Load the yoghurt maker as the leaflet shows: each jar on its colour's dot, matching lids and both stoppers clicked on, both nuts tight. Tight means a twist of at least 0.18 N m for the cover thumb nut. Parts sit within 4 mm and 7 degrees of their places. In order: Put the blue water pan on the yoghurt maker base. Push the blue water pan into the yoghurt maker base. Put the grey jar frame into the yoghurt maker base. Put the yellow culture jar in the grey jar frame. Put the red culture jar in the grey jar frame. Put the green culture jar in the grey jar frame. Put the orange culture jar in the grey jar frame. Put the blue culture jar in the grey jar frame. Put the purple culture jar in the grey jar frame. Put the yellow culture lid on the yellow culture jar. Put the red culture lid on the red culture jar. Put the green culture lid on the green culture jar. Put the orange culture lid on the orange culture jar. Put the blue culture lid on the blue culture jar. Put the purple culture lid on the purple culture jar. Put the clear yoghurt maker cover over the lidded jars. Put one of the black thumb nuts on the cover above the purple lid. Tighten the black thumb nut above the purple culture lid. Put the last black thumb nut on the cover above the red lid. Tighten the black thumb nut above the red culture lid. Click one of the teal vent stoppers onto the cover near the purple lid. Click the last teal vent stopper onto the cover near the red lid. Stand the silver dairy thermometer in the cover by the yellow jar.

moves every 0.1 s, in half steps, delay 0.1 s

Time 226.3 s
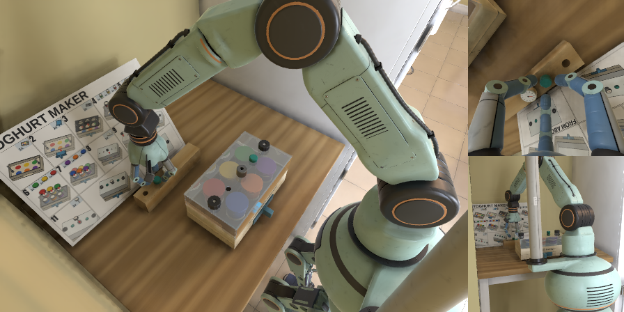C550 R455659361500600500404500528033t500476646i521512646m479512646e523544345

R500508500t500511500i490495500m510495500
Rt500502500i497498499m503498499
Rt500504497i493495495m508495495
Rt500509495i488493492m513492492
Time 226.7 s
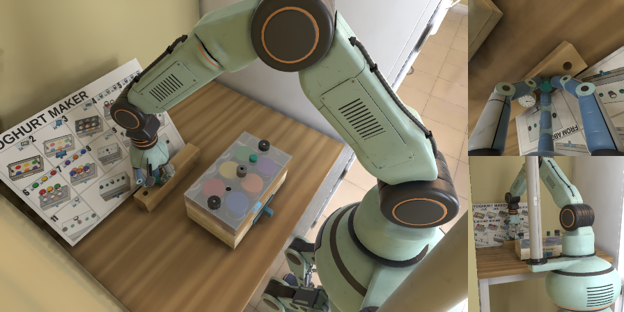C550 R455661361500600500404500528018t500484647i515509647m485509647e522545346

Rt500510495i487493493
R500498500i488494494
R500486500
R502470499
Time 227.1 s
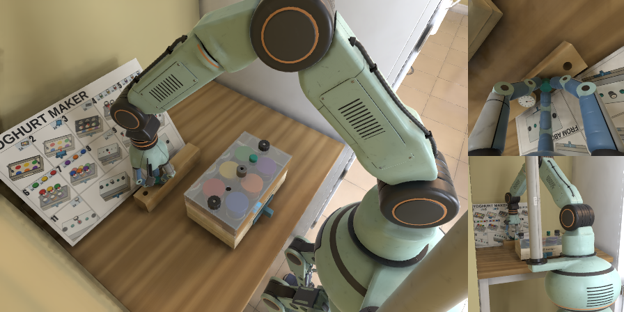C550 R455661361500600500404500528016t500484646i514508645m486508646e522545346

R506450498500504500500
R515432496500506500500
R535424489500508500500
R554426480500510500500
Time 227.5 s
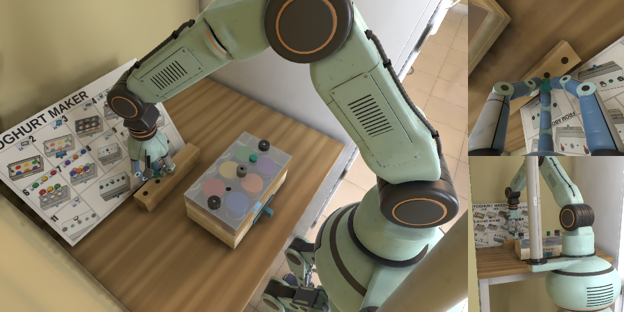C550 R456651361499600500405499531016t500484646i514508645m486508646e527539344

R572440473500512497500
R582456473500514497500
R588472470499514498500
R593480468499514498500
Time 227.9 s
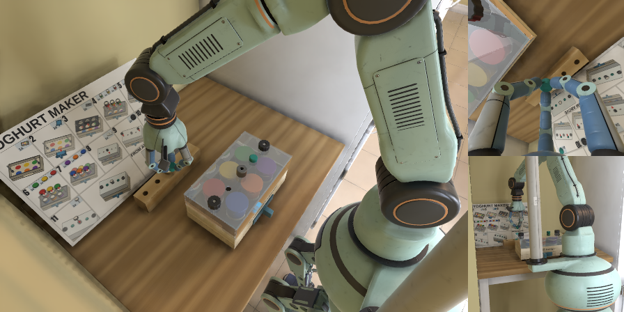C550 R471638356500600501408499539016t500484646i514508645m486508646e543527340

R593484468499514498500
R593486468499512498500
R586490469499510498500
R576496472499508498500
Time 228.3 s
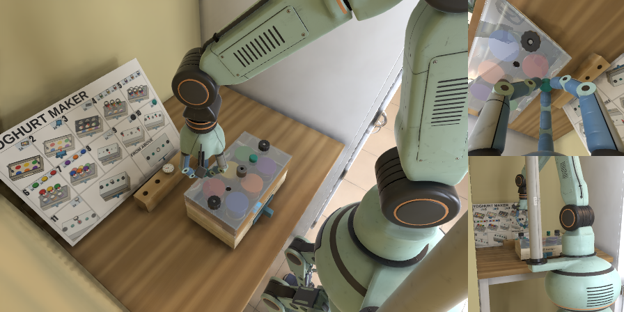C550 R491634349499600500412499548016t500484646i514508645m486508646e561519336

R553508482500506497500
R525518492500504497500
R507516496
hold
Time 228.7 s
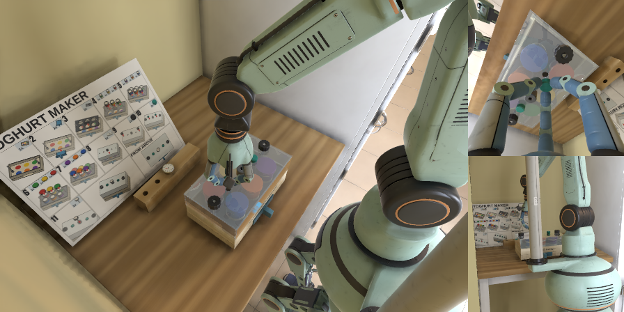C550 R503635344500600500415500552016t500484646i514508645m486508646e570517334

R500500500
hold
R500502500
R500510500
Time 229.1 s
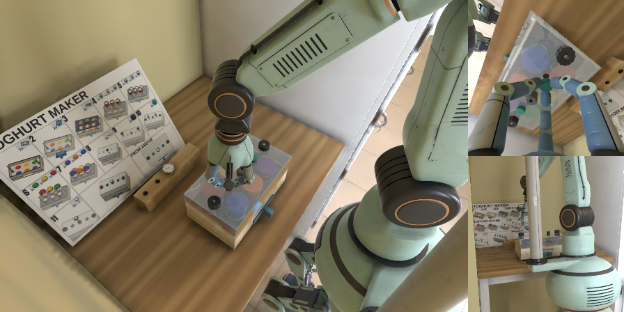C550 R503636344500600500415500552016t500484646i514508645m486508646e569517334

R501518502499500498500
R501520502
R500518500499500498500
R500516500i489495495
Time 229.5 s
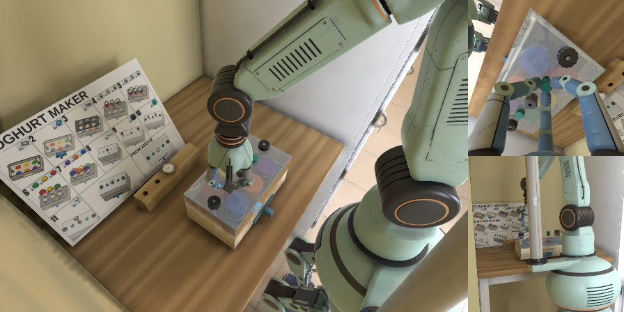C550 R504638344501600500415501552016t500484646i514508645m486508646e567517335

R500514500
R500512500
R498510501
hold
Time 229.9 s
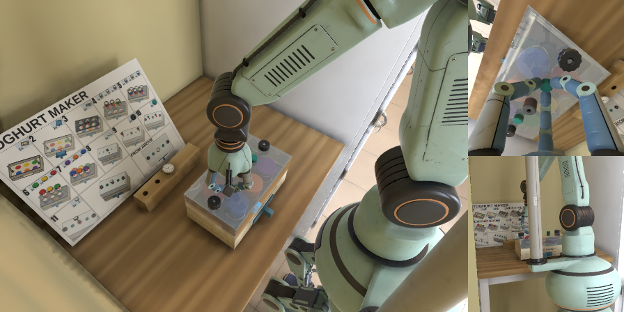C550 R503642344502600499415502552016t500485645i514508646m486508646e564518335

R500504500
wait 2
R500502500t500504498i494497497m506496497
R500500500t500500501i499500500m501500500
R500496500t500498500i502501500m498501500
R500492500t500496500i503502500m497502500
